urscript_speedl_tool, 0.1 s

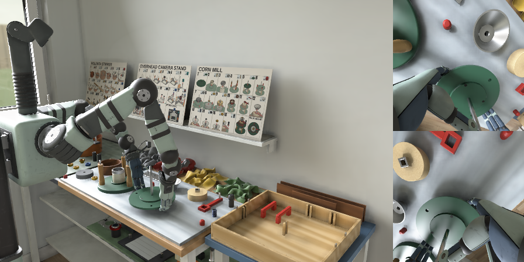R -146 562 1236, -45 32 83, 16 95 -28, 81, tips 13 -31 89, 17 111 90, 3 110 91, -11 111 88. L -210 560 1326, 66 32 -68, 22 -95 -23, 81, tips 12 31 89, 18 -110 90, 3 -111 91, -11 -110 88. Base. Camera 657, 0 25 97, 100 1 0

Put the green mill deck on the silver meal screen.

speedl(in_tool([-0.001, -0.059, -0.015, 0.00, 0.00, 0.00]), a=5) # right
rq_move(0) # right
set_thumb([0.000, 0.000, 0.000]) # right
set_index([0.000, 0.000, 0.000]) # right
set_middle([0.000, 0.000, 0.000]) # right
set_ring([0.000, 0.000, 0.000]) # right
speedl(in_tool([0.001, 0.055, -0.022, -0.03, 0.04, -0.10]), a=5) # left
rq_move(0) # left
set_thumb([0.000, 0.000, 0.000]) # left
set_index([0.000, 0.000, 0.000]) # left
set_middle([0.000, 0.000, 0.000]) # left
set_ring([0.000, 0.000, 0.000]) # left
set_base([0.000, 0.000, 0.00])
